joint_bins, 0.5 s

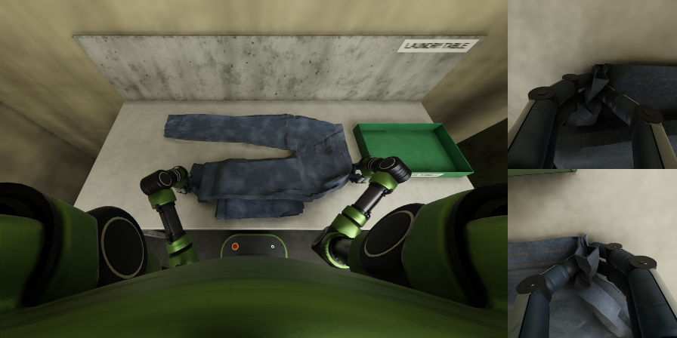R joints 44 2 108 28 -81 137, 432 -486 19, 0 0 -100, -100 -3 0, 3, tips 0 -15 145, 12 5 147, -12 5 147. L joints 25 -18 128 25 -77 143, 382 310 19, 1 0 -100, 97 -24 1, 0, tips 0 10 146, 12 -6 147, -12 -7 148. Torso joints 609. Base. Head 0 63. Camera 94 -1 775, 45 0 -89, 0 -100 0

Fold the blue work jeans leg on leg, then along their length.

129 127 132 130 128 129 0 128 129 127 128 128 128 128 128 128 133 129 133 131 124 126 0 128 117 121 128 137 123 128 137 123 128 128 128 128 128 128
